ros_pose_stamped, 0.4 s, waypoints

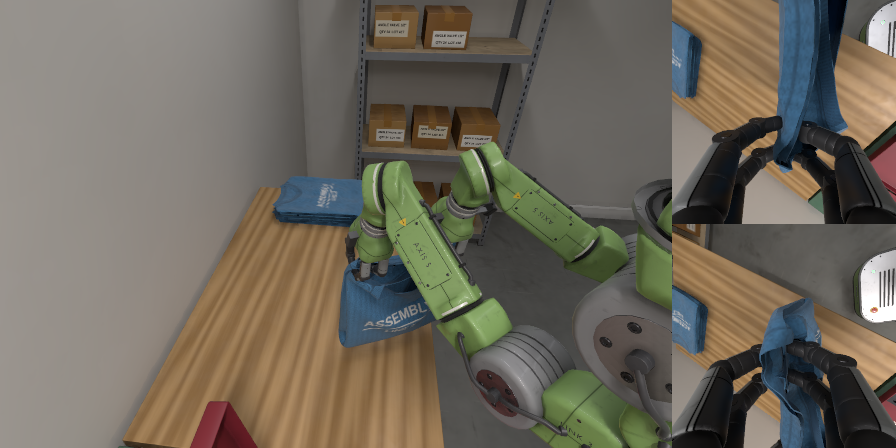R 494 24 329, 33 -6 -94, -92 19 -34, 3, tips 19 -10 144, 18 9 144, -18 9 143, -18 -9 144. L 530 194 330, 34 -7 -94, -92 19 -34, 2, tips 18 10 145, 18 -8 144, -18 -9 144, -18 9 144. Base. Camera 53 537 868, 69 -41 -59, -51 -86 0
right_pose: {position: {x: 0.4942, y: 0.0240, z: 0.3293}, orientation: {x: -0.623, y: 0.763, z: -0.131, w: 0.111}}
right_gripper: {position: 0.0027}
right_thumb: {thumb_x: 0.0193, thumb_y: -0.0101, thumb_z: 0.1444}
right_index: {index_x: 0.0184, index_y: 0.0087, index_z: 0.1437}
right_middle: {middle_x: -0.0184, middle_y: 0.0087, middle_z: 0.1435}
right_ring: {ring_x: -0.0184, ring_y: -0.0086, ring_z: 0.1437}
left_pose: {position: {x: 0.5302, y: 0.1935, z: 0.3298}, orientation: {x: -0.623, y: 0.763, z: -0.136, w: 0.110}}
left_gripper: {position: 0.0023}
left_thumb: {thumb_x: 0.0178, thumb_y: 0.0102, thumb_z: 0.1446}
left_index: {index_x: 0.0184, index_y: -0.0081, index_z: 0.1439}
left_middle: {middle_x: -0.0184, middle_y: -0.0087, middle_z: 0.1442}
left_ring: {ring_x: -0.0184, ring_y: 0.0091, ring_z: 0.1438}
base: {forward: 0.0000, left: 0.0000, turn_left: 0.000}

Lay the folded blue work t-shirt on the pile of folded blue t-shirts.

right_pose: {position: {x: 0.4953, y: -0.0162, z: 0.3481}, orientation: {x: -0.689, y: 0.698, z: -0.138, w: 0.136}}
right_gripper: {position: 0.0000}
right_thumb: {thumb_x: 0.0187, thumb_y: 0.0099, thumb_z: 0.1338}
right_index: {index_x: 0.0184, index_y: -0.0199, index_z: 0.1265}
right_middle: {middle_x: -0.0184, middle_y: -0.0194, middle_z: 0.1269}
right_ring: {ring_x: -0.0184, ring_y: 0.0205, ring_z: 0.1265}
left_pose: {position: {x: 0.4979, y: 0.1565, z: 0.3480}, orientation: {x: -0.688, y: 0.700, z: -0.137, w: 0.135}}
left_gripper: {position: 0.0002}
left_thumb: {thumb_x: 0.0183, thumb_y: -0.0107, thumb_z: 0.1335}
left_index: {index_x: 0.0184, index_y: 0.0210, index_z: 0.1264}
left_middle: {middle_x: -0.0184, middle_y: 0.0206, middle_z: 0.1266}
left_ring: {ring_x: -0.0184, ring_y: -0.0195, ring_z: 0.1273}
